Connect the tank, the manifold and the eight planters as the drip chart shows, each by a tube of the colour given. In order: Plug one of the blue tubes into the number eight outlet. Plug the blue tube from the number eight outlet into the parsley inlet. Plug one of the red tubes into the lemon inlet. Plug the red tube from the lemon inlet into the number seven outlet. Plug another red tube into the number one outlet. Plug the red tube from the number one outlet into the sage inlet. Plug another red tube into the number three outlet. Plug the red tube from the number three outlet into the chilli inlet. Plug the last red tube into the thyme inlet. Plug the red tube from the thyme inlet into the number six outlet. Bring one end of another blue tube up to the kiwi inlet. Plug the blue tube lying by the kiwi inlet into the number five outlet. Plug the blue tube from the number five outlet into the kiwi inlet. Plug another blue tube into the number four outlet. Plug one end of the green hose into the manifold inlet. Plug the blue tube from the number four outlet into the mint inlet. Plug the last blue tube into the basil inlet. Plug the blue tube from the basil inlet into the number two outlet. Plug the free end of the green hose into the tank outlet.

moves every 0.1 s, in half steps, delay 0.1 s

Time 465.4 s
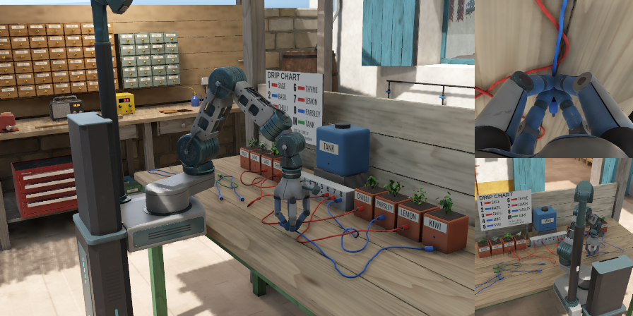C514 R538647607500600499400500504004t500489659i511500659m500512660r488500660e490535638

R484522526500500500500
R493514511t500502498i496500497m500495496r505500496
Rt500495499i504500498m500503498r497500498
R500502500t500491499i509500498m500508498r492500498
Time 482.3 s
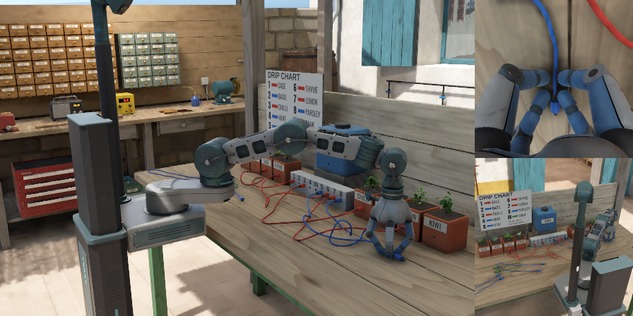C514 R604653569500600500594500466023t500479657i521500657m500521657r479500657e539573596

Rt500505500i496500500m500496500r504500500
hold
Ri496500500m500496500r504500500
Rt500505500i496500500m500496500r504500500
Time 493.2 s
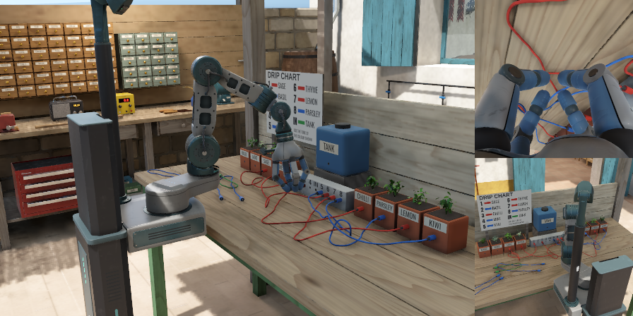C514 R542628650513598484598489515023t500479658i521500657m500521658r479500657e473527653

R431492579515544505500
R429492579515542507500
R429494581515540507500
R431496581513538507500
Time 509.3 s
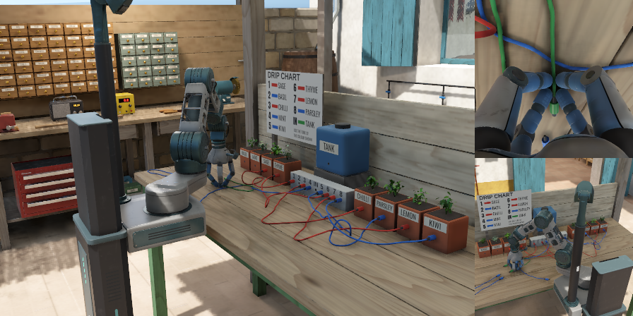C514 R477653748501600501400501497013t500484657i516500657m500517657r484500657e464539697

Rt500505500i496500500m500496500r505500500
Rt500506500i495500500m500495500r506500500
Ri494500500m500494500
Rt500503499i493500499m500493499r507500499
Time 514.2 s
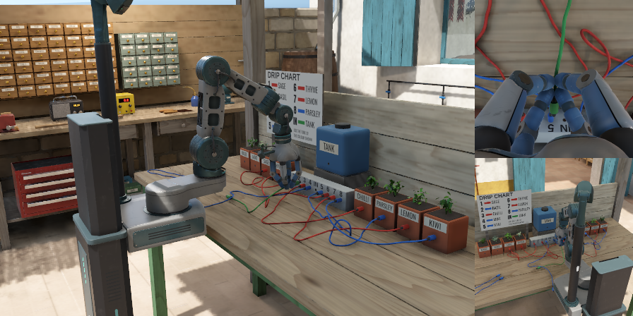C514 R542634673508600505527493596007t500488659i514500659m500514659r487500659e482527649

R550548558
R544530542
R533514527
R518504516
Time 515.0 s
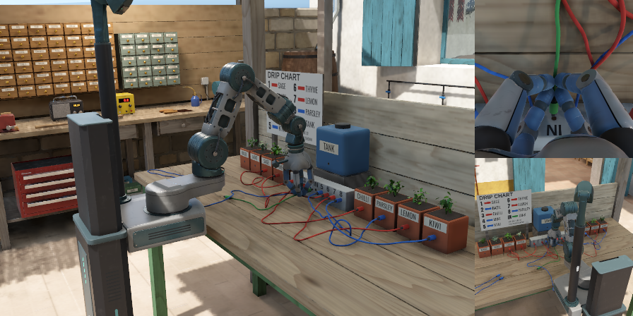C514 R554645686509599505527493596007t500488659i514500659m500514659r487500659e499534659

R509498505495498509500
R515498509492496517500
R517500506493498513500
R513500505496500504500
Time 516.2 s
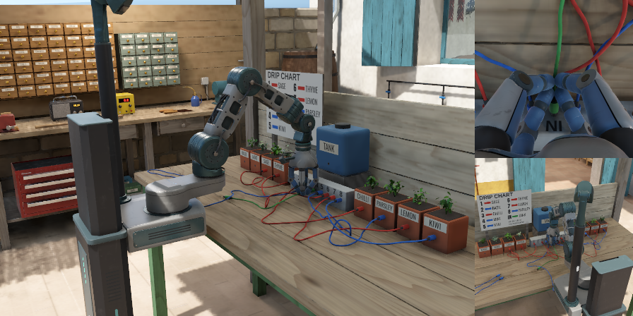C514 R558645688501600501526499597007t500488659i514500659m500514659r487500659e505538662

R507504505t500507497i490500496m500491496r510500496
R511502505502500496500i490500495r510500495
R511500507503500494500t500508496i489500495m500490495r511500495
R513500507503500494500t500509496i488500494m500488494r512500494
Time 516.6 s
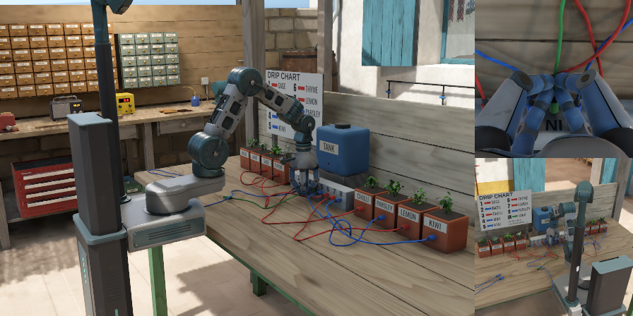C514 R560645689503600502526498597007t500488659i514500659m500514659r488500659e505538662

R513500509503500494500t500510495i486500493m500487493r513500493
R515500509t500511495i485500492m500486493r515500492
R517498510t500511494i484500491m500485492r516500491
Rt500512493i482500490m500484491r517500490
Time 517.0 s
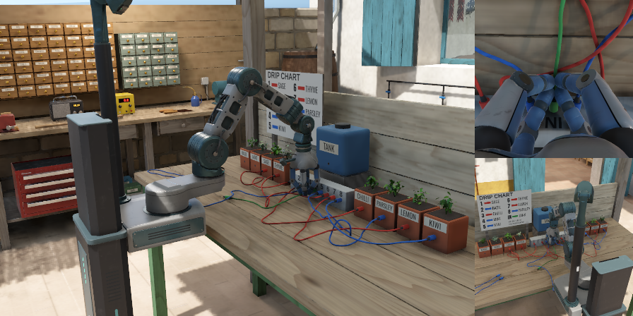C514 R561646690506600503526496596005t500489659i514500659m500513658r488500659e505538663

hold
Rt500512494
Rr516500491
Rt500514492i479500488m500481489r520500488
R504500502t500522486i468500478m500470479r531500478
R498500500t500525483i463500473m500465474r536500473
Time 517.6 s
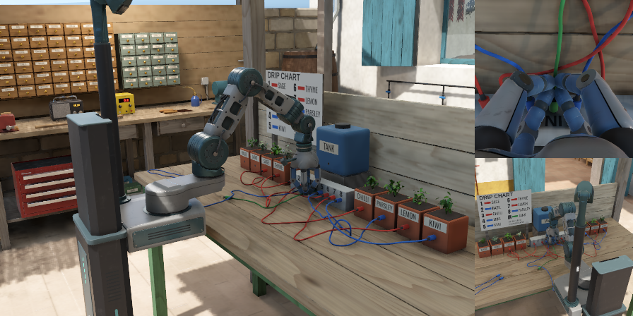C514 R561646690505600503526496596004t500489658i514500659m500513658r489500658e506538663

R498500500t500517488i472500481m500474482r526500481
R500500500t500502496i492500493m500493494r507500493
Rt500491500i506500499m500507499r492500499
Rt500489501i508500500m500509500r490500500
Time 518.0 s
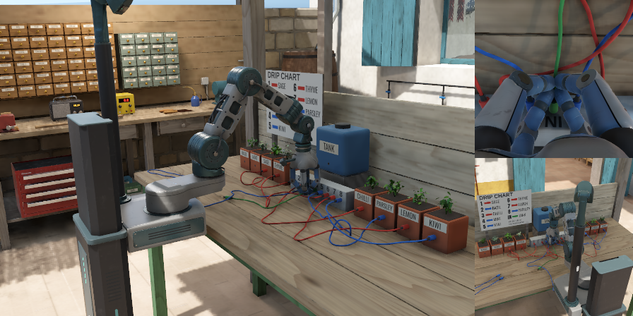C514 R561646690506600503526495596004t500489657i513500658m500513657r489500657e505538662

Rt500488501i509500500m500510501r488500501
Rt500492501i507500501r490500501
Rt500499500i502500500m500502500r497500500
R498496498m500499500r501500500
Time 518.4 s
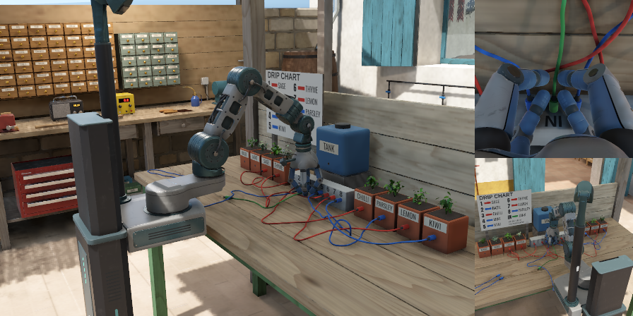C514 R561646690506600503526495596025t500477657i522500657m500522657r478500657e505538662

R485480493t500502500i499500500
R467464487500498500500i499500500
R436456484500492500500
R414458484498484500500
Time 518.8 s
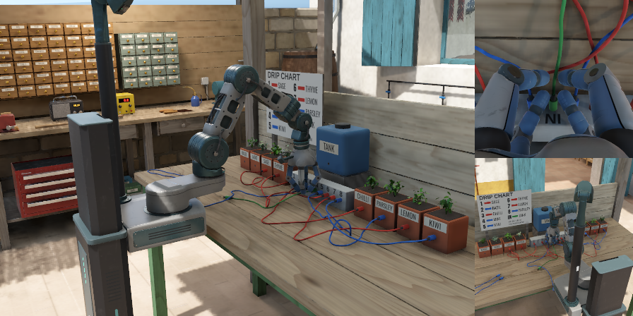C514 R558642689507600504525495597023t500479657i522500657m500521657r478500657e500535660

R408466485496462500500
R412474486494442501500e423478475
R418482488494428503500e431486474
R421486492494422503500e441490470
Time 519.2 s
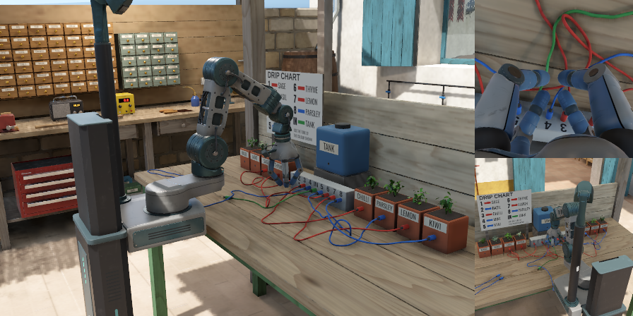C514 R539634685507600503500497600023t500479657i521500657m500521657r479500657e483528654

R425488493494420501500
R431490493494420501500
R433490492494418501500
R439492492494420503500
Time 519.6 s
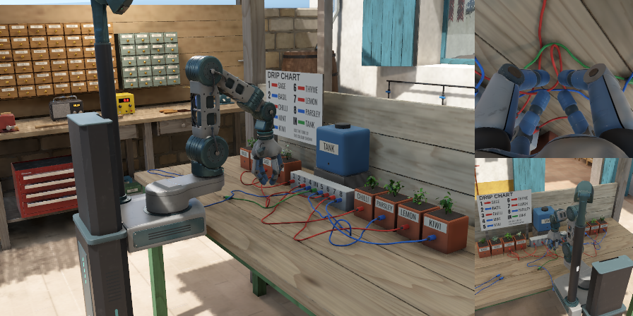C514 R523631684505600503444501583023t500479657i521500657m500521657r479500657e471527647

R449494493496430502500
R458496498498442502500
R462496500498450502500
R464496499498454500500e515504450
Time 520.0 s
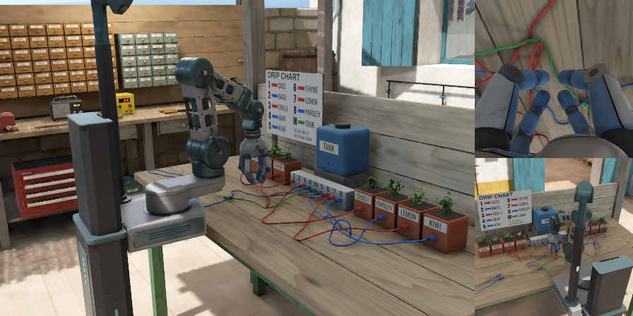C514 R512630682503600502410502544023t500479657i521500657m500521657r479500657e464528639

R464498497498454500500e534502440
R467498495498454502500e533500449
R464496499498454502500e526500461
R452494503498442502500e526502461
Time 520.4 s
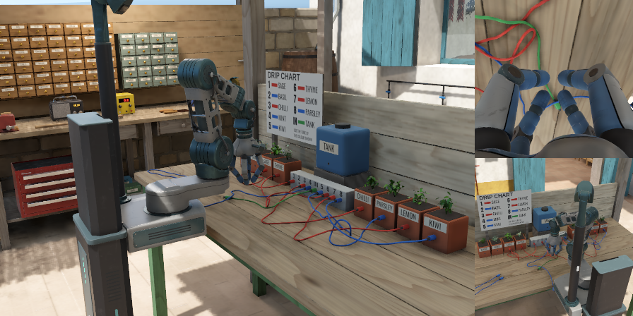C514 R504629682503600501401503510023t500479657i521500657m500521657r479500657e468528628

R440494500498428502500e532500459
R432494499498420502500e537498464
R428494499498420502500e536496474
R426494499498422502500e531496483
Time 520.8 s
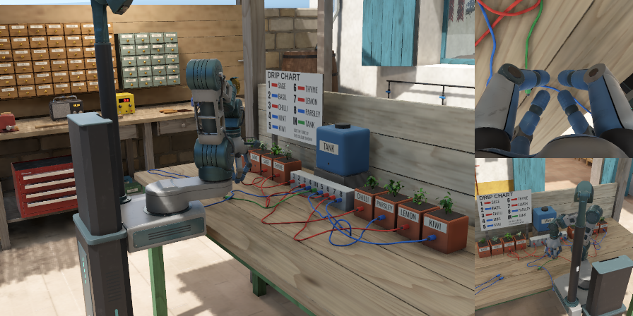C514 R492628682502600501408502461023t500479657i521500657m500521657r479500657e475528620

R421494498498428502500e524496494
R421494498498438502500e518496500
R426494499498450502500e513496507
R438494498500470504500e507500507
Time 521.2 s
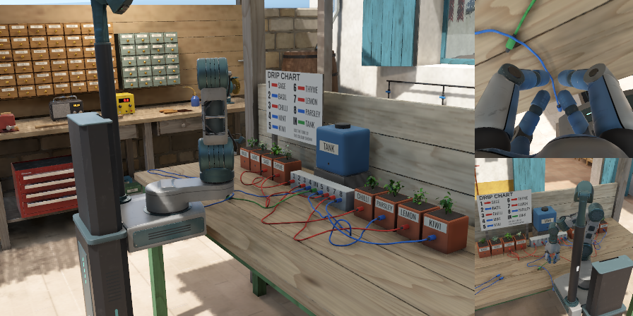C514 R475627681501600500441501420023t500479657i521500657m500521657r479500657e481527618

R450496501e501498508
R472498499500500502500
hold
hold
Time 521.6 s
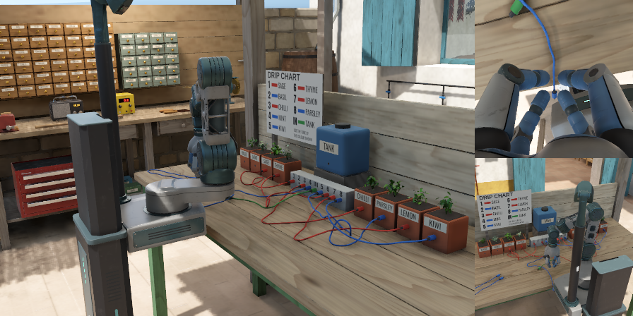C514 R465626681501600500452501412023t500479657i521500657m500521657r479500657e482527619

R500500500
R500502500
R498522500
R498548500500498500500
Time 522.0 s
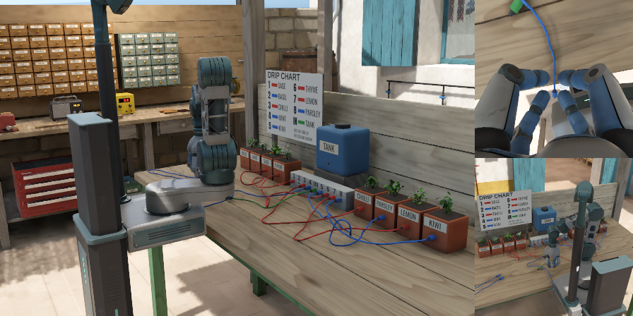C514 R465626681500600500452500412023t500479657i521500657m500521657r479500657e482527619

R498568498500496500500e480502540
R498578498500494500500e474506547
R498574496e479512550
R498564500e484512544
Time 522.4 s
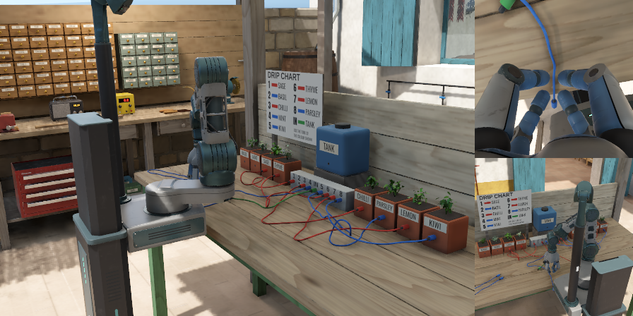C514 R464639681500600499454500411023t500479657i521500657m500521657r479500657e478527628

R498550500e485514532
R500536498
R500530500
R500528500t500505500i496500500m500496500r504500500
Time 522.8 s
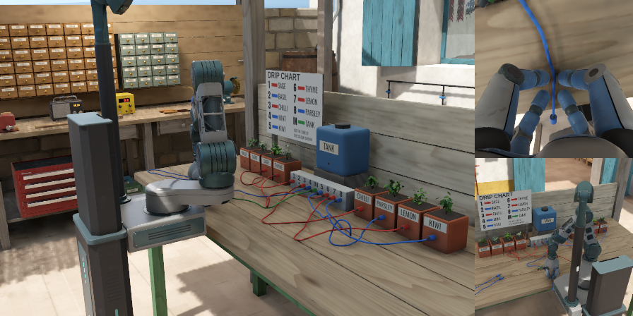C514 R464651681500600500454500411023t500479657i521500657m500521657r479500657e475530636

R500518498
Rt500504500i496500500r504500500
Rt500505500i496500500m500496500r504500500
Ri496500500m500496500r504500500
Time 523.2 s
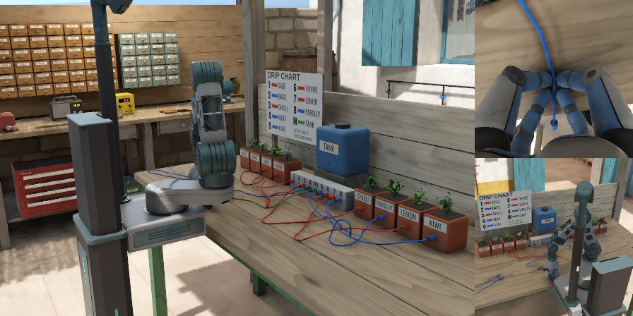C514 R464653681500600501454501411016t500483657i518500657m500518657r482500657e474531638

Rt500504500i496500500r504500500
R500512496t500505500i496500500m500496500r504500500
Ri495500500m500496500r505500500
Rt500506500i495500500m500495500r505500500
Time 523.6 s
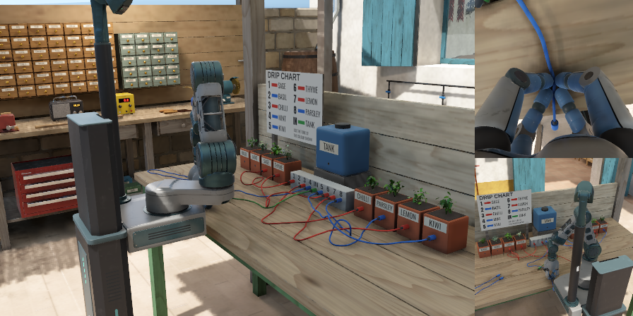C514 R464653681500600501454501411010t500486658i516500658m500515657r485500658e474531638

Rt500501499i494500499m500494499r506500499
Ri493500499m500493499r507500499
Ri496500499m500492499r508500499
Rr503500499
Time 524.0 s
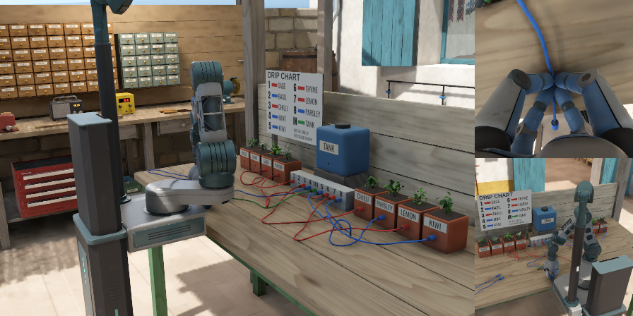C514 R464653681500600501454501411009t500486659i515500659m500514659r486500659e474531638

R500516496t500505498i493500496m500493496r507500496
Rt500506497i491500495m500493495r508500495
R500506498i491500496m500493496
R502496498
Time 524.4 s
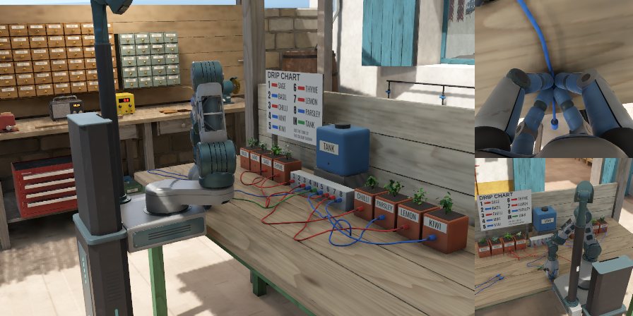C514 R464653681500600500454500411007t500486658i514500659m500513659r487500659e474531638

R502480498t500505498
R500464500
R501448508500502500500
R502436516500508500500
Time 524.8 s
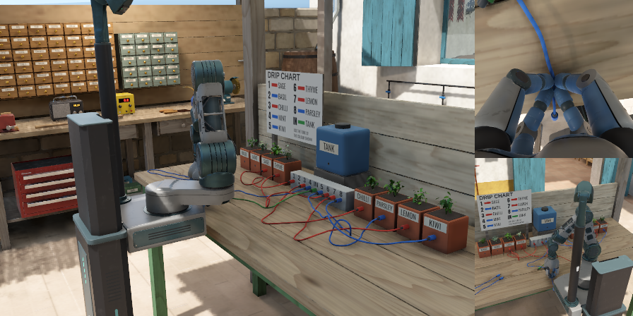C514 R464649681500600500454500411007t500487658i514500659m500513659r487500659e475530634

R505440530500526500500
R506456544498544500500
R505476556498558500500
R506494560500564500500
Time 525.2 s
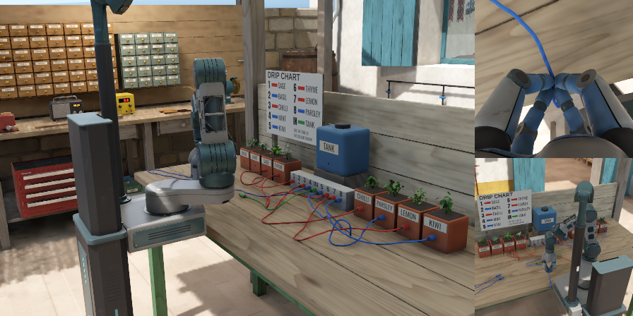C514 R465637687500600500439500421007t500487658i514500659m500513659r487500659e477528631

R506504558500568500500
R505510556500568500500
R503514554500568500500
R503518554500568500500e495522549
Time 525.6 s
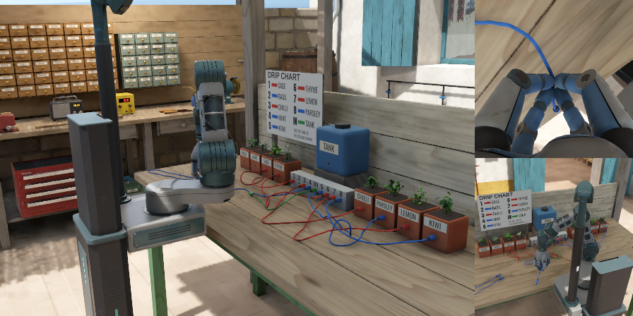C514 R466637699500600500409500459007t500487658i514500659m500513659r487500659e476530641

R505522554502564500500
R505526554502558500500
R505536554502546500500
R507546552500530500500
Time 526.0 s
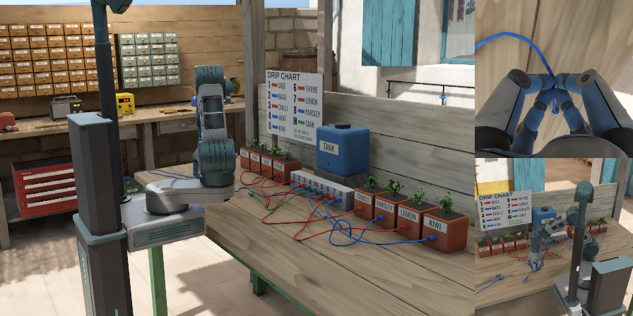C514 R467642711500600500400500505007t500487658i514500659m500513659r487500659e475535653

R505546536502514500500
R504540522
R501524508t500502498i495500497m500496497r505500497
Rt500497499i501500498m500502498r498500498
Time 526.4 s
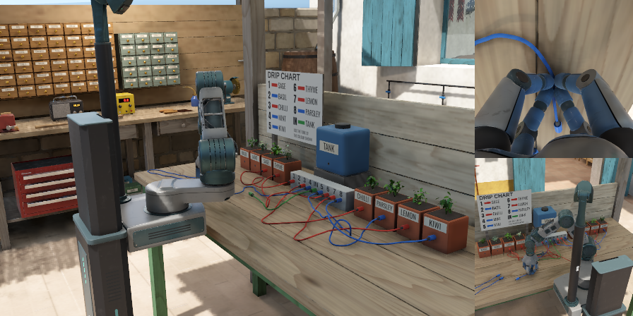C514 R468651719500600500402500519007t500487658i514500659m500513659r487500659e475541663

Rt500493500i506500499m500507499r493500499
R502500500t500492500i507500499m500508499r492500499
Rt500493501i507500500m500508500r491500500
R500500500t500497500i503500500m500504500r496500500
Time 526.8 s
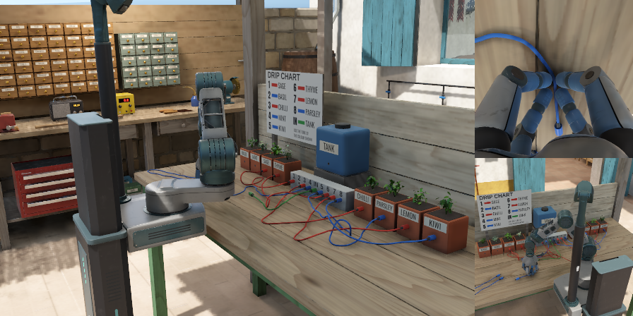C514 R468652719500600500402500519017t500481657i518500658m500518657r482500657e475541664

Rm500501500r499500500
R500496500t500501500
R498478502
R492452505
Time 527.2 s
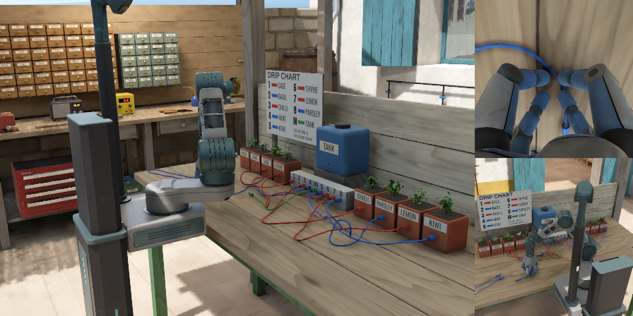C514 R468652719500600500402500519024t500478657i521500657m500521657r479500657e475541664

R475426514500494500500
R456414524498484500500
R437420532498468500500
R425436537500456498500
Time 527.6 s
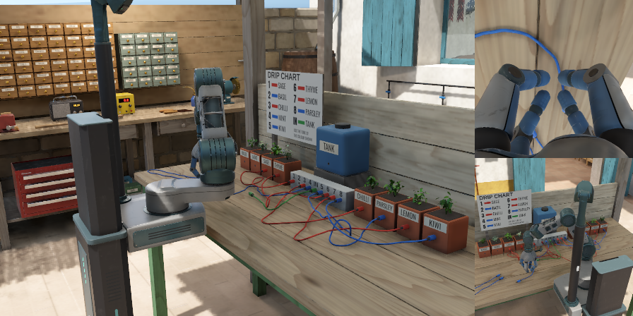C514 R463638722500600500401500514023t500479658i521500657m500521657r479500657e474537660

R423454538500454498500
R427468535498460500500
R440480528498474500500
R456486520500488500500
